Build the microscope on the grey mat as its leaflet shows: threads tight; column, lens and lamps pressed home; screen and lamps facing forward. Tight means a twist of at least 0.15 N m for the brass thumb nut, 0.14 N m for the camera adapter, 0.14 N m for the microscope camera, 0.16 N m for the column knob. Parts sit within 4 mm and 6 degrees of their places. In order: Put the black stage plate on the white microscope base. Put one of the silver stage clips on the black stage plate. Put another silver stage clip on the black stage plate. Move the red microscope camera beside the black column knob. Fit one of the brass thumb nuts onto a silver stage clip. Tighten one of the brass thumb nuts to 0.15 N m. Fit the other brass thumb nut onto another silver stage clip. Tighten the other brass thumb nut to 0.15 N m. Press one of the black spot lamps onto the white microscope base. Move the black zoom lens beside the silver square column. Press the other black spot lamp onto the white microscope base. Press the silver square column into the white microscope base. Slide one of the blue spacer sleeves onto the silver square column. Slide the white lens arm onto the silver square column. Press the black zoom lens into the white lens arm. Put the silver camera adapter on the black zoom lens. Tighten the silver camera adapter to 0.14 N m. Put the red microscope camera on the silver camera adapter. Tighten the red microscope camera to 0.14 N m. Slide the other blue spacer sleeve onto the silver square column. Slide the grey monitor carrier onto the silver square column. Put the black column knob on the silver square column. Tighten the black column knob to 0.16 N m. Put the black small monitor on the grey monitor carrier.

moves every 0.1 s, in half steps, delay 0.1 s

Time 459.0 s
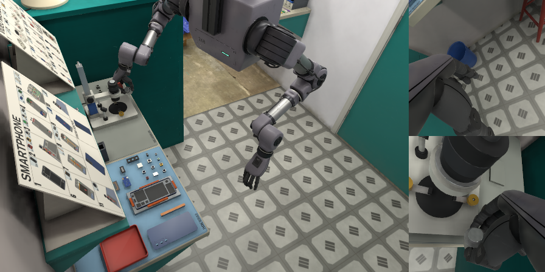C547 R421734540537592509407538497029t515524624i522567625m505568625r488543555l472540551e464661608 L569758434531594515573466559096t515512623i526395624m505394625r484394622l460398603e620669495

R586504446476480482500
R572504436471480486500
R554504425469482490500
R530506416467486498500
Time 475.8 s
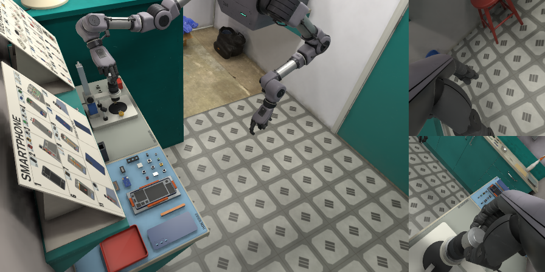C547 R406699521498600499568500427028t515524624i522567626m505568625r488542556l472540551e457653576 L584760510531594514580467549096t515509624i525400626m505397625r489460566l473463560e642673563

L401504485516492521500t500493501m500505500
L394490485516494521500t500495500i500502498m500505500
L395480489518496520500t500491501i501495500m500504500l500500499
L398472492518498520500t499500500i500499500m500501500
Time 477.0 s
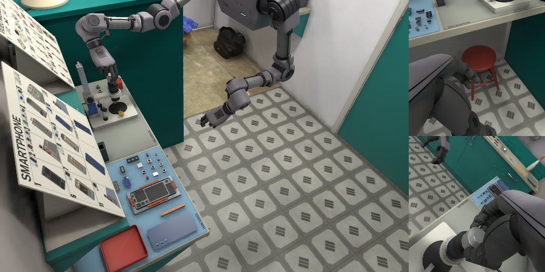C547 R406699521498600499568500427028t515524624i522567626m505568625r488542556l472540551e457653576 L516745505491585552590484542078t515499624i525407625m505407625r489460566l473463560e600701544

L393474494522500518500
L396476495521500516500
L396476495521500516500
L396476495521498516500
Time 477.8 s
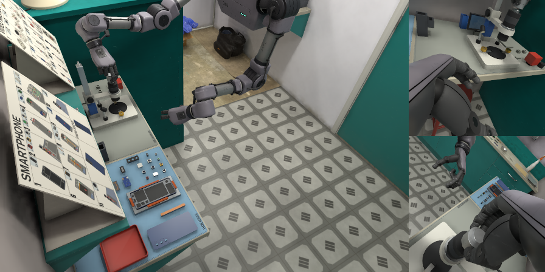C547 R406699521498600499568500427028t515524624i522567626m505568625r488542556l472540551e457653576 L469733505474560575592493538078t515500624i525407625m505407625r489460566l473463560e564701529

L398468499518496515500
L399466500518496515500
L398464503518496515500
L400462502518494515500
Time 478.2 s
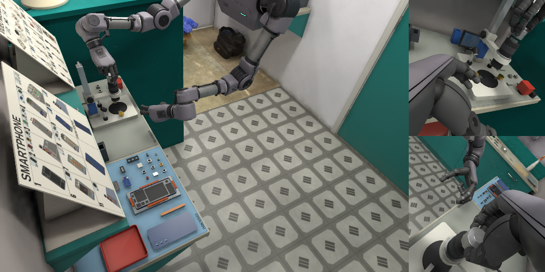C547 R406699521498600499568500427028t515524624i522567626m505568625r488542556l472540551e457653576 L446725505467545583592498538078t515500624i525407625m505407625r489460566l473463560e548694522

L401460504517492513500
L403460507516490512500
L403460512516490512500
L407468526515490510500
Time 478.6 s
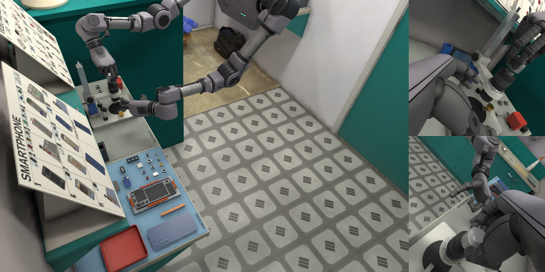C547 R406699521498600499568500427028t515524624i522567626m505568625r488542556l472540551e457653576 L424715507459530586590501543078t515500624i525407625m505406625r489460566l473463560e532684517

L419482540510490506500
L443496549
L467508542
L486510524
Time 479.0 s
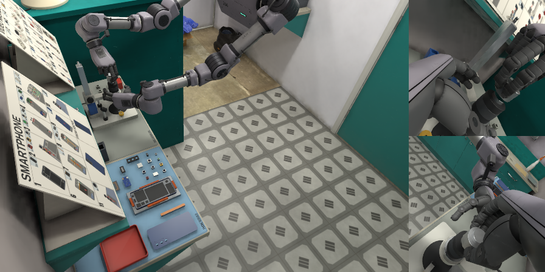C547 R406699521498600499568500427028t515524624i522567626m505568625r488542556l472540551e456653576 L409711515454522586588502547078t515500624i525407625m505406625r489460566l473463560e522675517

hold
hold
hold
L497502506t500496500i500503500m500502500
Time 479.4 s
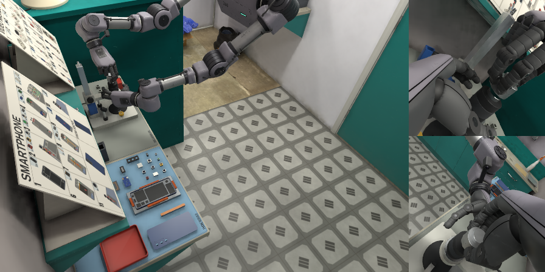C547 R406699521498600499568500427028t515524624i522567626m505568625r488542556l472540551e456653576 L408712517454523586588502547078t515500624i525407625m505406625r489460566l473463560e522675518

L494504513t500493500i499507500m500505500
L494502510
Lt500494500i499507500m500505500
Lt500494500i499506500m500505500
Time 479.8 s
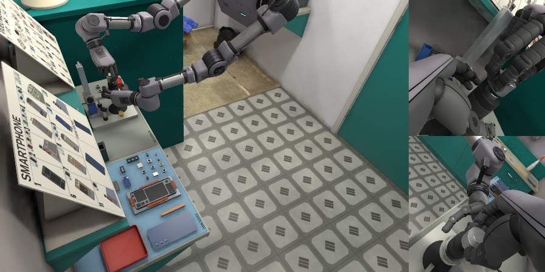C547 R406699521498600499568500427028t515524624i522567626m505568625r488542556l472540551e456653576 L407712519454523586588502547066t515494624i524413625m505411625r489460566l473463560e521674518

Lt500495500i499506500m500505500
Lt500495500i499506500m500505500
Lt500495500i500505500m500505500
Lt500495500i500505500m500505500
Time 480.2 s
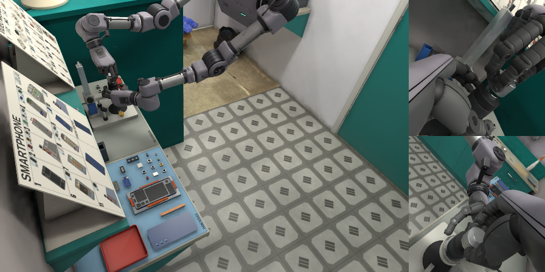C547 R406699521498600499568500427028t515524624i522567626m505568625r488542556l472540551e456653576 L407712519454523586588502547054t515488624i523421625m505417625r489460566l473463560e521674518

Li500505500m500505500
Lt500496500i500504500m500505500
Lt500496500i500499500m500505500
Li500499500m500505500
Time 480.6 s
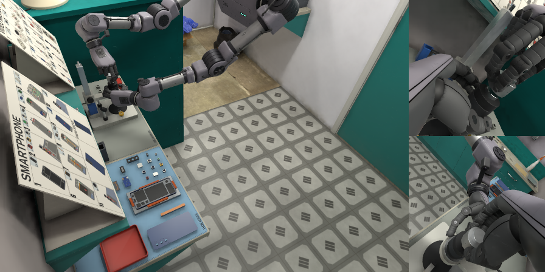C547 R406699521498600499568500427028t515524624i522567626m505568625r488542556l472540551e456653576 L407712519454523586588502547044t515483624i523425625m505423625r489460566l473463560e521674518

Lt500497500m500505500
Lt500497500m500500499
Lt500501500m500501499
Lt501490498i500505499m500506498r500500499l500500499
Lt502478495i499511498m500513497r500500497l500500497
L500502500t503470491i499516497m500517495
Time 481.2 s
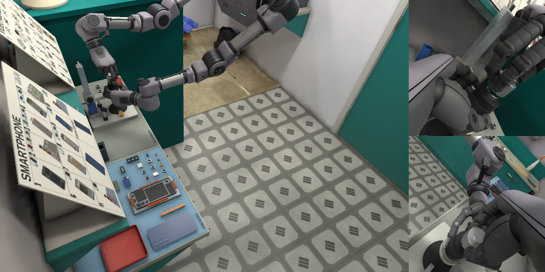C547 R406699521498600499568500427028t515524624i522567626m505568625r488542556l472540551e456653576 L407712519454523586588502547039t515479624i523425625m505425625r489460565l473463559e521674518

L500504500r500500497
Lt503471491m500517495r500500497l500500498
Lm500516495l500500498
Lt502470491r500500497l500500498
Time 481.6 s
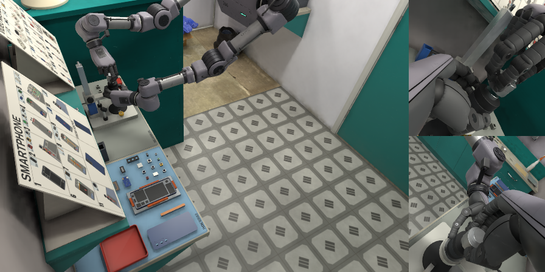C547 R406699521498600499568500427028t515524624i522567626m505568625r488542556l472540551e456653576 L407712519454523586588502547037t515478624i523426625m505426625r489460561l473463556e521674518

Lr500499497l500500498
hold
R503502501501498495500 Lr500499497l500499498
R504504500501498490500
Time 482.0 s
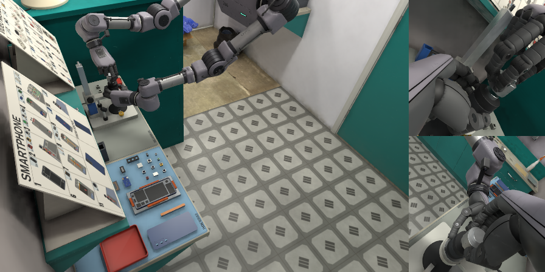C547 R406699521500600499569499427028t515524624i522567626m505568625r488542556l472540551e456652575 L407712519454523586588502547037t515478624i523426625m505426625r488459558l473462554e521674518

R502502499
R500504500t502520495m500489496r500501500l500501500 Lr500499499l500499498
hold
hold
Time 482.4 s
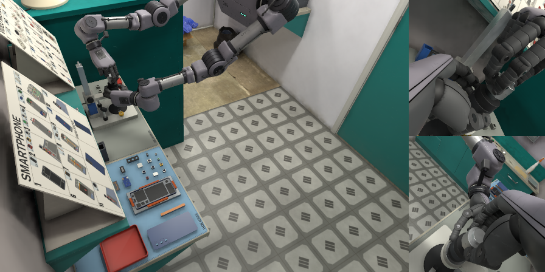C547 R406700521503600499569497427028t515524624i522567626m505567625r488543556l472540551e455649575 L407712519454523586588502547037t515479624i523426625m505426625r488458556l473461552e521674518

hold
R501502502 Lr500499500l500499500
R501506502
R500508500
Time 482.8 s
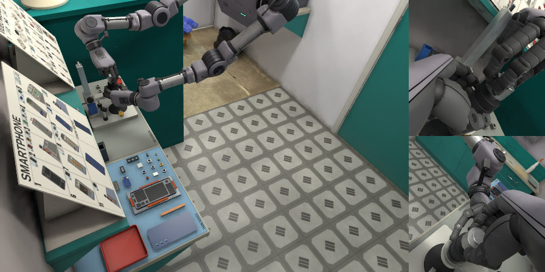C547 R406700521503600499569498427028t515524624i522567626m505567625r488543556l472540551e455650575 L407712519454523586588502547037t515479624i523426625m505426625r488457556l472460551e521674518

R500508500
R500500500 L500500500
hold
hold
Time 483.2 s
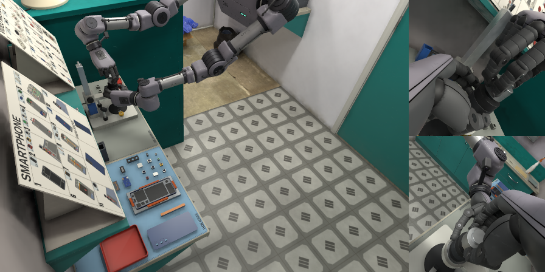C547 R406701521503600499569497427028t515524624i522566626m505567625r488543556l472540551e455650575 L407712519454523586588502547037t515479624i523426625m505426625r488457556l472460551e521674518

hold
hold
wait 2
R499494498
R499488498
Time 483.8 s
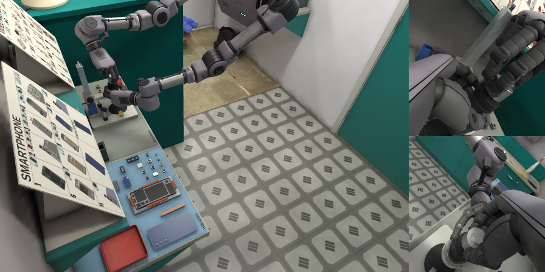C547 R406700521503600499569498427028t515524624i522566626m505567625r488543556l472540551e455649575 L407712519454523586588502547037t515478624i523426625m505426625r488457556l472460551e521674518

hold
R502500499
hold
R500502500
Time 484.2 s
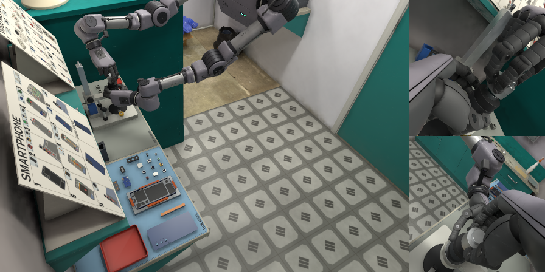C547 R406699520503600499569498427028t515524624i522566626m505567625r488543556l472540551e455649575 L407712519454523586588502547037t515478624i523426625m505426625r488457556l472460551e521674518

Rm500491497
hold
hold
R500500500503500498500
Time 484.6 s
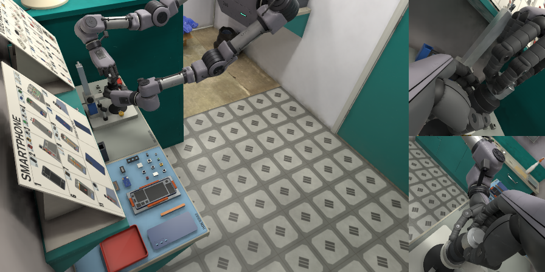C547 R406699520503600499569498427028t515524624i522566626m505567625r488543556l472540551e455649575 L407712519454523586588502547037t515479624i523426625m505426625r488457556l472460551e521674518

R500500500507500496500
R501498497
hold
hold
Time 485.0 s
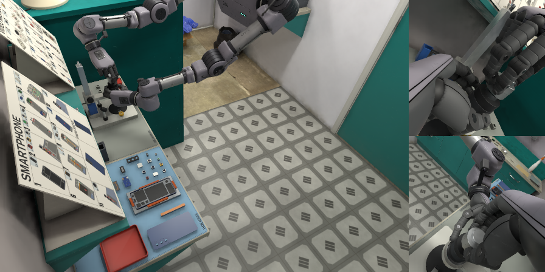C547 R406699520505600502569499427028t515524624i522566626m505567625r488543556l472540551e454645573 L407712519454523586588502547037t515479624i523426625m505426625r488457556l472460551e521674518

R500500500
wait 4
R500502500
R498504501
R498506501
R500506500
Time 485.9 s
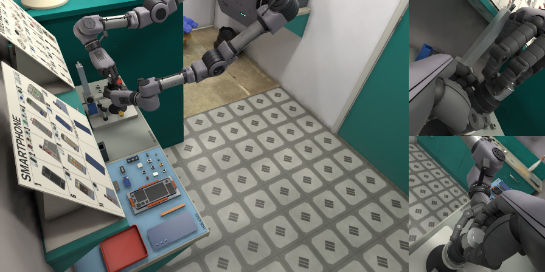C547 R406700520505600502569499427028t515524624i522566626m505567625r488543556l472540551e454644573 L407712519454523586588502547037t515479624i523426625m505426625r488457556l472460551e521674518

R500508500
R500508500
R500506500
hold
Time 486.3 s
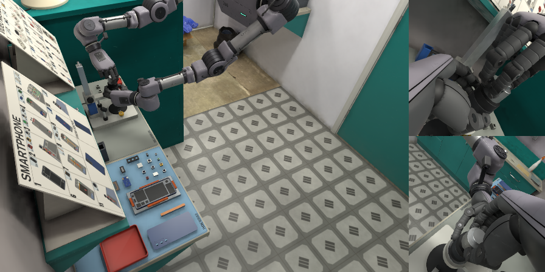C547 R406701520504600502569499427028t515524624i522567626m505567625r488543556l472540551e454643573 L407712519454523586588502547037t515479624i523426625m505426625r488457556l472460551e521674518

R500500500 L500500500
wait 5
L500496500
L500490500
hold
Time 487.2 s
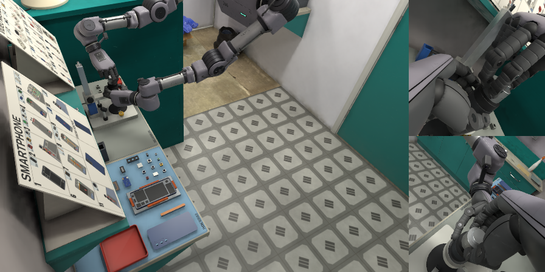C547 R406701520505600502569499427028t515524624i522567626m505567625r488543556l472540551e453643573 L407712519454523586588502547037t514478624i523426625m505426625r488457556l472460551e521674519

hold
hold
hold
L500500500
L500504500
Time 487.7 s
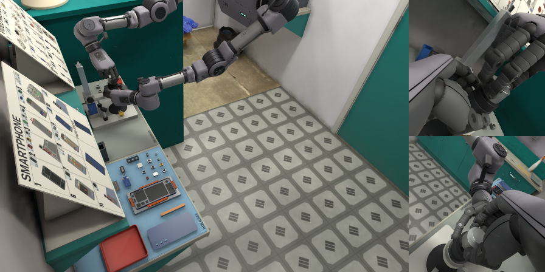C547 R406701520504600502569499427028t515524624i522567626m505567625r488543556l472540551e453643573 L407712519454523586588502547037t514478624i523426625m505426625r488457556l472460551e521674519

L500506500t505471491m500517494
L500510500
L500514500
L502514499
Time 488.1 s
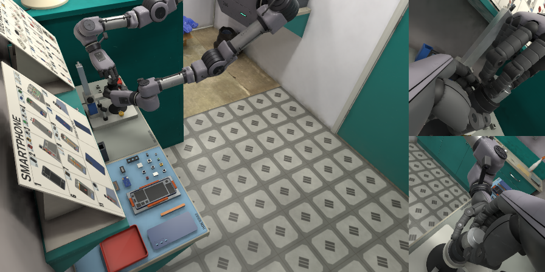C547 R406701520504600502569499427028t515524624i522567626m505567625r488543556l472540551e453643573 L406713519454522586588502547037t516479624i523427625m505427625r488457556l472460551e520673517

hold
R500500500 L500500500
hold
Lt502469490m500515495
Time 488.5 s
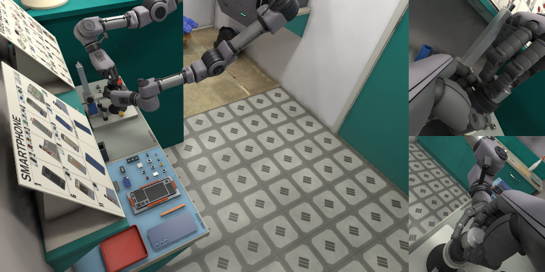C547 R406701520504600502569499427028t515524624i522567626m505567625r488543556l472540551e453643573 L406712519454523586588502547037t515479624i523427625m505427625r488457556l472460551e520673517

L500502500
hold
L500502500500500500500
hold
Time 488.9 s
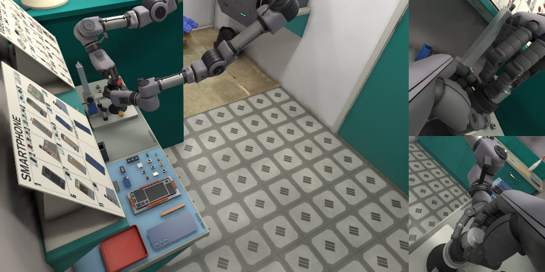C547 R406701520504600502569499427028t515524624i522567626m505567625r488543556l472540551e453643573 L406712519454523586588502547037t515479624i523427625m505427625r488457556l472460551e520673517

Rt500512497i500494498m500495498
R500498500t500501500i500499500m500499500
Rt500499500i500501500m500501500
hold
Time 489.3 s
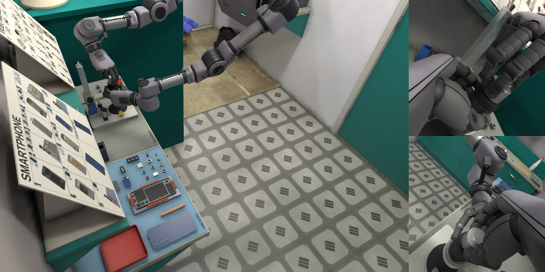C547 R406701520504600502569499427031t515522625i522568626m505568625r488543556l472540551e453643573 L406712519454523586588502547037t515479624i523427625m505427625r488457556l472460551e520673517

R498500501499500503500t500499500i500501500m500501500
R498500501499500505500i500501500m500501500
R501502502495500507500t500496500i500504500m500504500
R501502502495500507500t500495500i501509500m500507500r500498504l500498504
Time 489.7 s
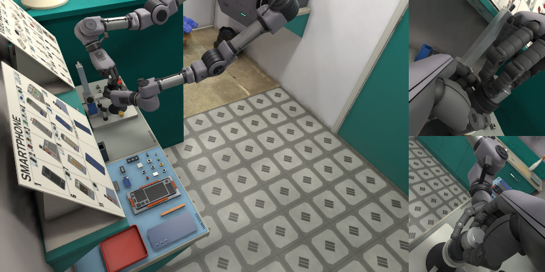C547 R406701520501600500569500427035t515521625i523570626m505570625r488543556l472540551e456650575 L406712519454523586588502547037t515479624i523427625m505427625r488457556l472460551e520673517

R499500503497500506500t500497500i501508499m500506500r500497506l501497505
Ri500504500m500503500r500497507l501498506 L500502500
R500500500r500499505l500499505
Rt500503500i500499500m500498500r500500505l500500504
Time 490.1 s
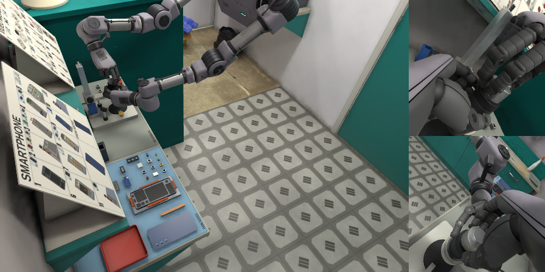C547 R406701521498600499569501427044t515518625i523577626m505576625r489540563l473538557e457653575 L406712519454523586588502547037t515479624i523427625m505427625r488457556l472460551e520673517

Rt500506500i500495500m500495500r500500503
Ri499494500m500495500
Rt500505500m500495500
Rt500504500i499494500m500495500
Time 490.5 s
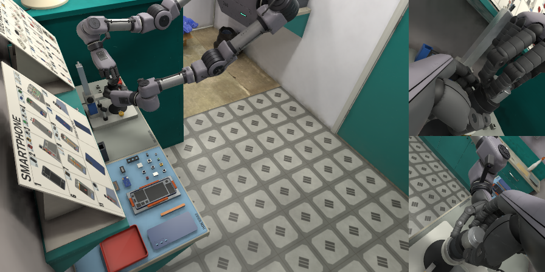C547 R406701521498600499569501427033t515523625i523572626m505571625r489540566l473538559e457653575 L406712519454523586588502547037t515479624i523427625m505427625r488457556l472460551e520673517

Rt500504500i499493500m500495500
Rt500501500i500498500m500499500
Rt500506499i500497499m500498499r500500499l500500499
Rt501511497i500495498m500496498r500500497l500500498
Rt501514496i499493498m500494497l500500497
Rr500500497
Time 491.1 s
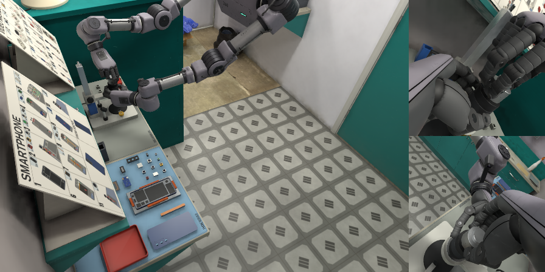C547 R406701521498600499569501427030t515525624i522569626m505569625r489540564l473538558e457653575 L406712519454523586588502547037t515479624i523427625m505427625r488457556l472460551e520673517

R500500500500504500500t501513497i499492498m500493498r500500497l500500498
R500500500500530500500l500500498
R500500500497562499500r500500497l500500498
R500500500497582499500
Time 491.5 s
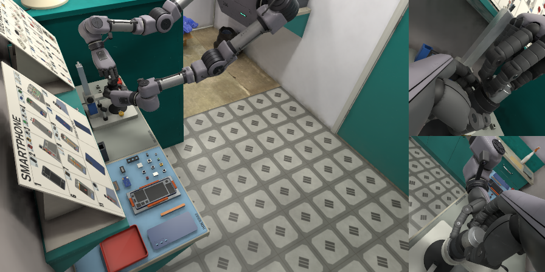C547 R406701521498600499551500414029t515525624i522569625m505569625r489540560l473538555e461663579 L406712519454523586588502547037t515479624i523427625m505427625r488457556l472460551e520673517

R500500500497592499500r500501497l500501498
R500500500497594499500
R500500500499596498500
R500500500499596498500r500501498l500501498
